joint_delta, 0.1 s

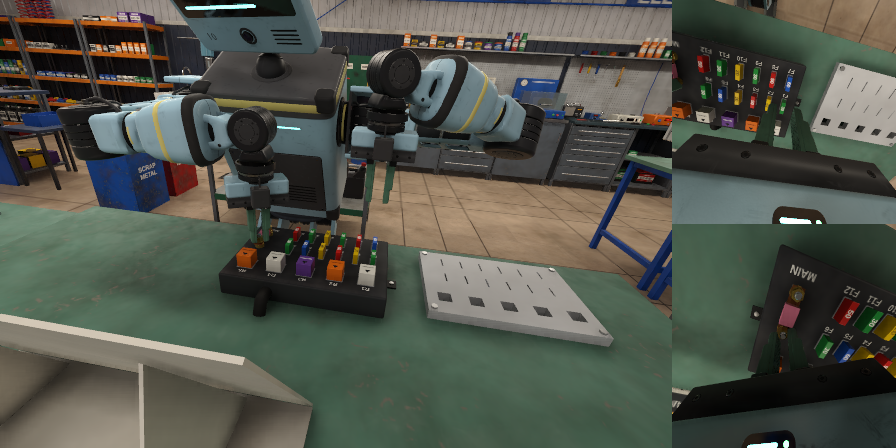R joints 118 3 -85 99 -91 96 -116, 401 66 74, 0 -1 -100, -53 85 -1, 13. L joints 126 68 -72 132 -71 106 -113, 360 291 171, 0 0 -100, 0 100 0, 21. Torso joints 378. Base. Camera 905 290 371, -89 -12 -44, -16 98 6

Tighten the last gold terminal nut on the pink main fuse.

R498503502501498497598497 L500501500500500500499499 B500500500
